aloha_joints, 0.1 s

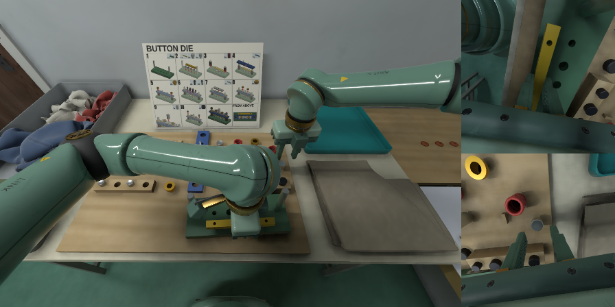R joints 111 34 -114 98 -108 84 -148, 515 -167 82, 0 0 -100, 10 -100 0, 38. L joints 81 8 -86 118 117 -125 65, 318 -23 76, 0 0 -100, 100 5 0, 15. Torso joints 269. Base. Head 0 50. Camera 172 0 499, 64 0 -77, 0 -100 0
[1.407, 0.137, -1.504, 2.066, 2.037, -2.179, 1.135, 0.14, 1.931, 0.585, -1.996, 1.705, -1.882, 1.461, -2.591, 0.35, 0.269, 0.000, 0.000, 0.000, -0.002, 0.874]

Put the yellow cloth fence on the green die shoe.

[1.405, 0.139, -1.504, 2.066, 2.034, -2.178, 1.133, 0.00, 1.931, 0.585, -1.996, 1.705, -1.882, 1.461, -2.591, 0.35, 0.269, 0.000, 0.000, 0.000, -0.003, 0.874]
